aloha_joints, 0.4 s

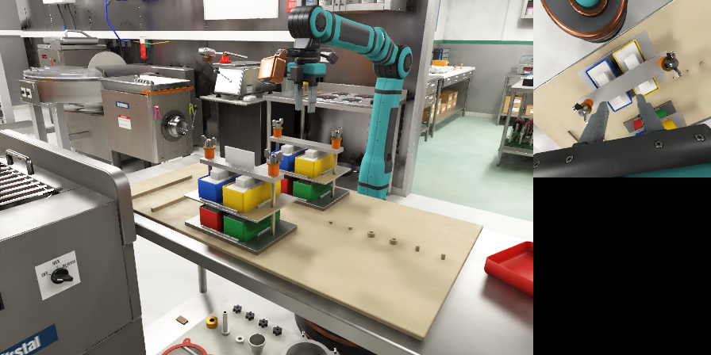R joints 22 -12 94 1 98 12, 492 -171 277, 1 1 -100, 56 83 2, 43. Base. Camera 1561 106 465, -88 -32 -34, -35 94 1
[0.387, -0.202, 1.634, 0.016, 1.708, 0.209, 0.39, 0.000, 0.000, 0.000]

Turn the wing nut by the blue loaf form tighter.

[0.569, -0.183, 1.671, 0.005, 1.653, -0.233, 0.37, 0.000, 0.000, 0.000]
